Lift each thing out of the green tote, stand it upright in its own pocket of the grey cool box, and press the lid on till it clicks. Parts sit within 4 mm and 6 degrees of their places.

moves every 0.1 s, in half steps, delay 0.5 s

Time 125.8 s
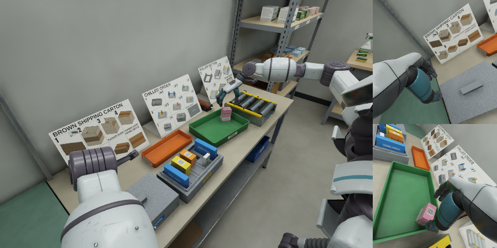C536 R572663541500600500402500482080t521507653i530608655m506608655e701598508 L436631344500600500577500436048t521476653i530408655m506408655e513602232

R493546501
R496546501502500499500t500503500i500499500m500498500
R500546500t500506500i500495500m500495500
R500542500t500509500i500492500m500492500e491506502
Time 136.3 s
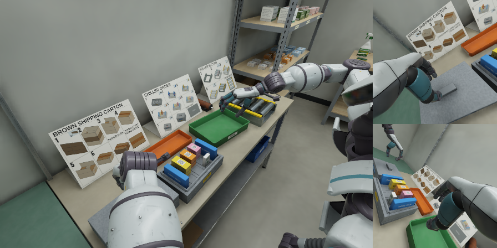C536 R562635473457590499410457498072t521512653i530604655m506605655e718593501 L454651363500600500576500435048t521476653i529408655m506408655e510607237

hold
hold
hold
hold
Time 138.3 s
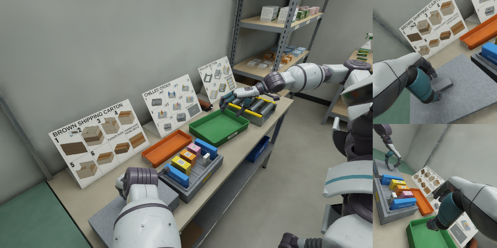C536 R561636473457590498410457498072t521512653i530604655m506605655e720593501 L453668363501600500576500435047t521475653i529408655m506408655e510611236

Lt500499500i500506500m500505500
Li500502500m500501500
Lt501486496i500509497m500504498
Lt503471491i500517494m500508497
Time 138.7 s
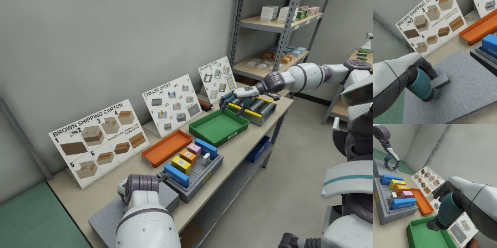C536 R561636473457590498410457498072t521512653i530604655m506605655e720593501 L453675363501600500576500435033t522468654i529415655m506415655e510613237

Lt504462485i500523491m500511495
hold
Li499524491m500512495
L500498500t504464486
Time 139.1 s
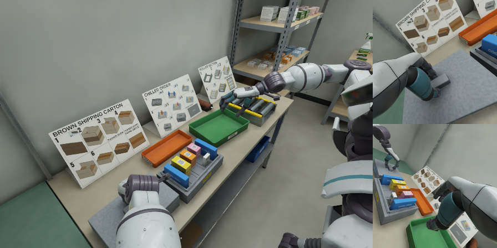C536 R562636473457590498410457498072t521512653i530604655m506605655e720593501 L453675363500600500576500435025t522466653i530420655m506420654e510613237

L500490500e498490501
L500478500
L500456500
L500438500
L498416501
L500408500
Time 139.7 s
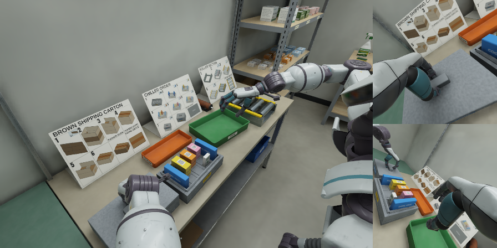C536 R562636473457590498410457498072t521512653i530604655m506605655e720593501 L453675363500600500576500435024t521464653i529420654m505420654e510613237

L500412500
R500500500 L500430500498500501500
L498460501
L498486501
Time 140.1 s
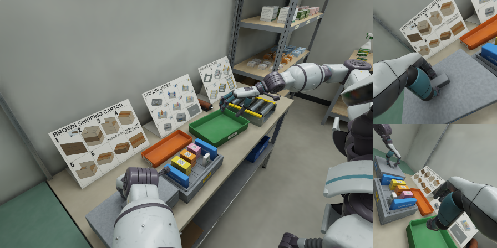C536 R561636473457590498410457498072t521512653i530604655m506605655e720593501 L453664363500600500576500435024t521464653i529420654m505420654e510610236

hold
hold
hold
hold
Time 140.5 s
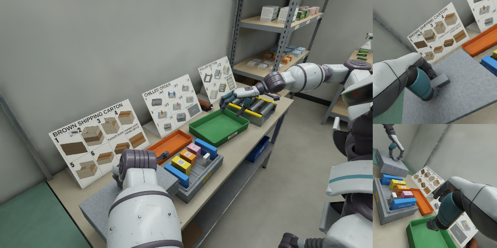C536 R562636473457590498410457498072t521512653i530604655m506605655e720593501 L453648363500600500576500435024t521464653i529420654m505420654e510607237

hold
L501498502
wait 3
L509474508e497488503
L520452520
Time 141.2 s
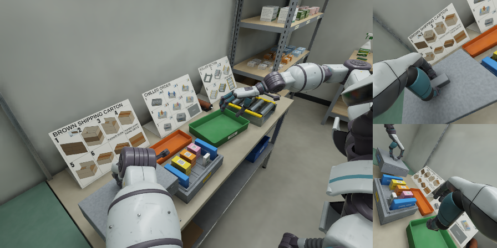C536 R561636473457590498410457498072t521512653i530604655m506605655e720593501 L453647363500600500576500435024t521464653i529420654m505420654e509607237

L541452544502498499500t503464486
L560472564
L569486575
L571496576e466500558
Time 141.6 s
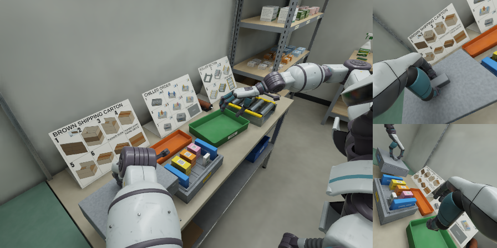C536 R561636473457590498410457498072t521512653i530604655m506605655e720593501 L453647363500600500576500435024t521464653i529420654m505420654e509607237

L571500576
L572498575
L572498575
L571500576e467504578
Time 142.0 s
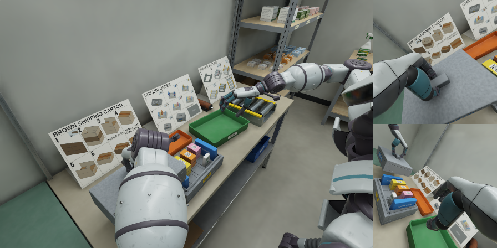C536 R562636473457590498410457498072t521512653i530604655m506605655e720593501 L463639373500600501577500436024t521464653i528420654m505420654e505605243

L571500576e469500584
L571498576e471500586
L571498576502500499500e475502590
L572500575e479502595
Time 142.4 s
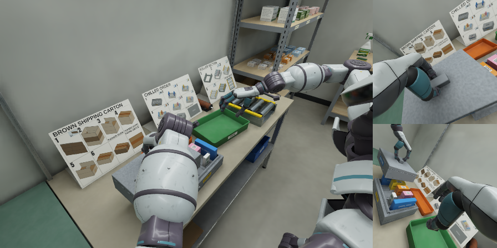C536 R561635473457590498410457498072t521512653i530604655m506605655e720593501 L478638389500600501577500436024t521464653i528420654m505420654e498606256

L571500574e482502599
L567506569e487504595
L551516554e493508575
L531518534e498508547
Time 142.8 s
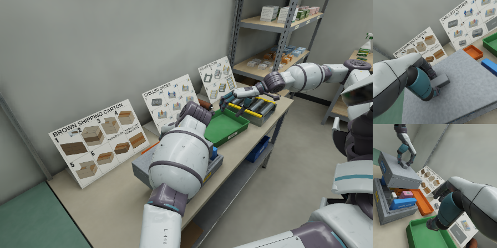C536 R561636473458591498410457498072t521512653i530604655m506605655e720593501 L493639406501600501577500436024t521464653i528420654m505420654e492607274

L515514514e500508521
Le500502503
hold
hold
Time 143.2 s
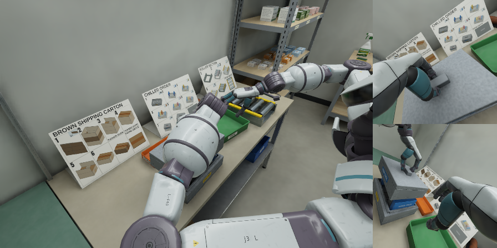C536 R561636473457590498410457498072t521512653i530604655m506605655e720593501 L508639421501600501577500436024t521464653i528420654m505420654e488608294

L501500502500498500500
hold
hold
hold
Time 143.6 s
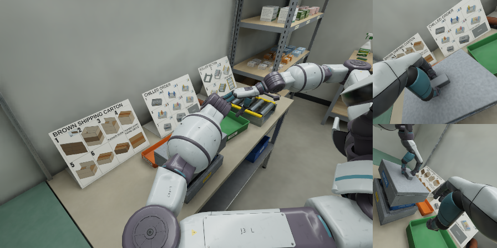C536 R561636473457590498410457498072t521512653i530604655m506605655e720593501 L510642424501600501577500436024t521464653i528420654m505420654e487609301

hold
hold
L499506496
L496512493499498498500
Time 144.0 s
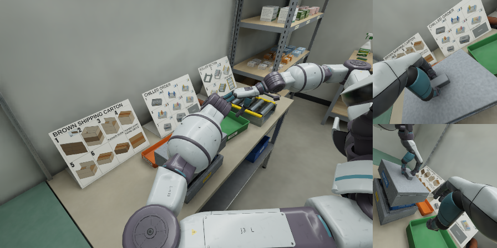C536 R561636473457590498410457498072t521512653i530604655m506605655e720593501 L510642424501600501578500437024t521464653i528420654m505420654e487609301

L498518494
L497518497
L500520500
L500518500
L500518500
L500518500
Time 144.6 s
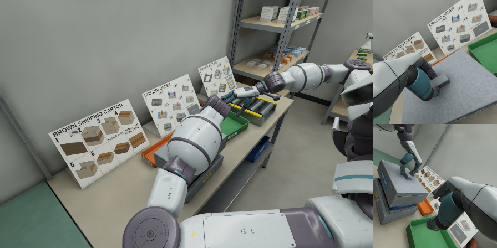C536 R561636473457590498410457498072t521512653i530604655m506605655e720593501 L510644423502600501578499437024t521464653i528420654m505420654e487610300

hold
hold
L500498500
hold
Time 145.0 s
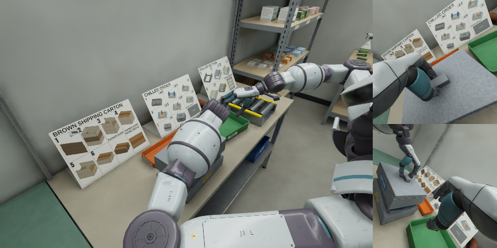C536 R561636473457590498410457498072t521512653i530604655m506605655e720593501 L510648423502600501578499438024t521464653i528420654m505420654e488612299

hold
L500512500
L503524500
L503528500e500510494
L500522500e500506494
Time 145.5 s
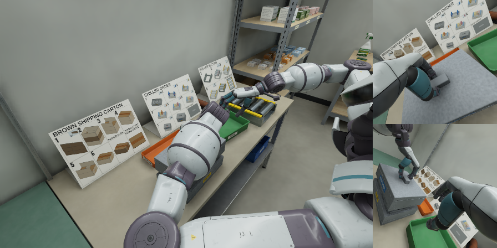C536 R561636473457590498410457498072t521512653i530604655m506605655e720593501 L510650423502600501578499438024t521464653i528420654m505420654e488614299

L500520500e500508494
L500522500e500512494
L500522500e500510494
L500522500
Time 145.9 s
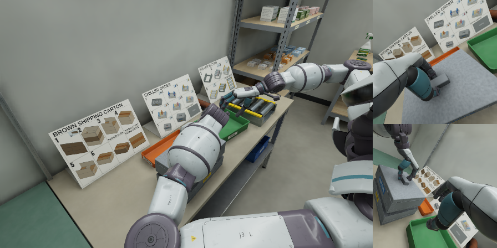C536 R561636473457590498410457498072t521512653i530604655m506605655e720593501 L510653423502600501578499437024t521464653i528420654m505420654e488615299

L500522500500500500500
L500530500
hold
hold
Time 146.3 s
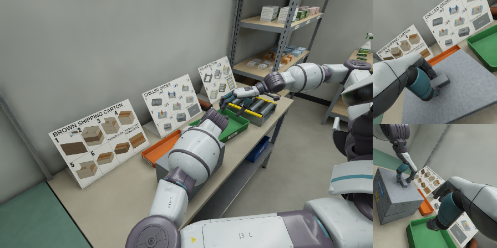C536 R561636473457590498410457498072t521512653i530604655m506605655e720593501 L510658423502600501578499437024t521464653i528420654m505420654e488617298

L498530501
hold
hold
L500516500
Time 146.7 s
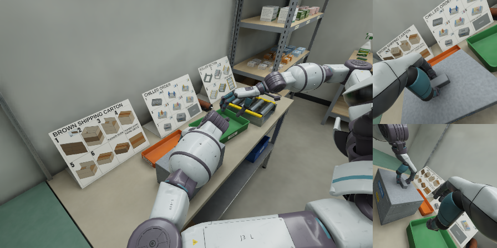C536 R562635472457590498410457498072t521512653i530604655m506605655e720593501 L510659423501600502578501438023t521464653i528421654m505420654e488618298

L500502500
L500498500
L500496500
L500494500
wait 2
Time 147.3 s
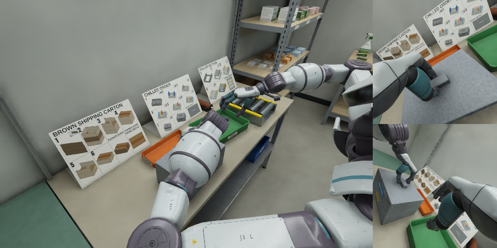C536 R562636472457590498410457498072t521512653i530604655m506605655e720593501 L510659423501600502578500438023t521464653i528421654m505420654e488618298

hold
hold
L500498500t502481495i501512497m501506498
L500500500t500501500i500501500m500501500
Li500499500m500499500
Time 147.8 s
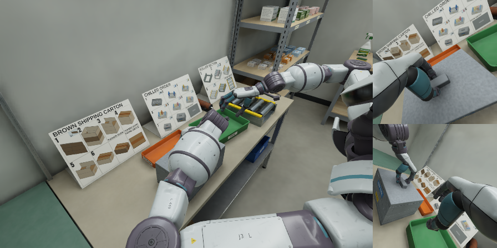C536 R561635473457590498410457498072t521512653i530604655m506605655e720593501 L510658423502600501578500438024t521464653i528421654m505420654e488618298

hold
Lt500499500i500499500m500499500
Lt500500499m500499500
Lt500504500i499495500m500495500
L500496500t500508500i500491500m500491500
L500470500t500511500i501489500m500489500e497480503
L502438499e495464504
L513414494e494454505
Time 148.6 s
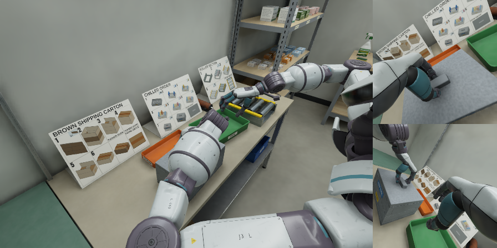C536 R561636473457590498410457498072t521512653i530604655m506605655e720593501 L510658423501600501578500437029t521467653i529418655m505418654e488618298

L528406487t501501500e495452510
L547408475e495454507
L559416468e498454510
L556432467e499460511
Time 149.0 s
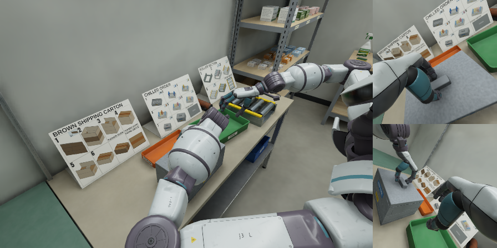C536 R561636473457590498410457498072t521512653i530604655m506605655e720593501 L510654423502600501578500437048t521476653i529408655m505408654e488616298

L546448474e498468507
L525472486
L507490496
hold
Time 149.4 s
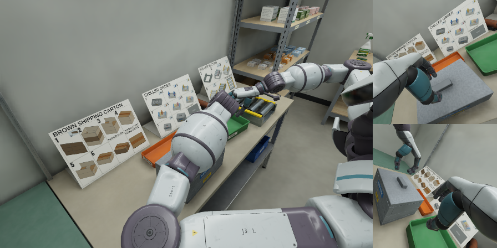C536 R561636473457590498410457498072t521512653i530604655m506605655e720593501 L518635419501600502578500437052t521478653i529406655m505406654e487607300

hold
hold
hold
hold
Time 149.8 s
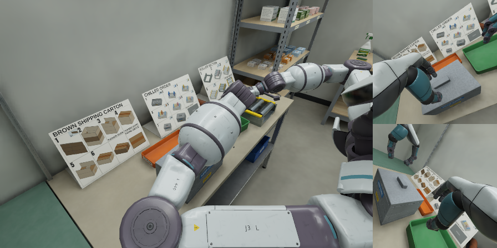C536 R562635473457590498410457498072t521512653i530604655m506605655e720593501 L526626415501600502578500437052t521478653i529406655m505406654e487600301

hold
hold
hold
hold
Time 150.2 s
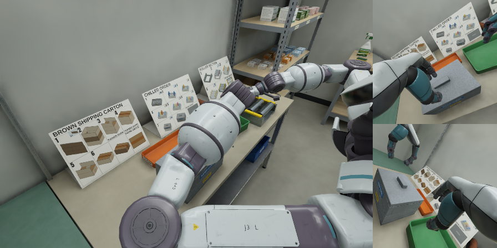C536 R561636473457590498410457498072t521512653i530604655m506605655e720593501 L525626415502600501578500437052t521478653i529406655m505406654e487600301

hold
hold
hold
hold
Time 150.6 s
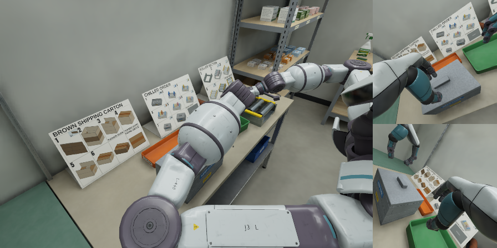C536 R561636473457590498410457498072t521512653i530604655m506605655e720593501 L525626415502600501578499437052t521478653i529406655m505406654e487600301

hold
hold
hold
hold
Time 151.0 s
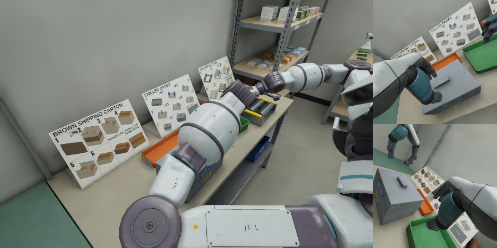C536 R561636473457590498410457498072t521512653i530604655m506605655e720593501 L525626415502600501578499437052t521478653i529406655m505406654e487600301

done
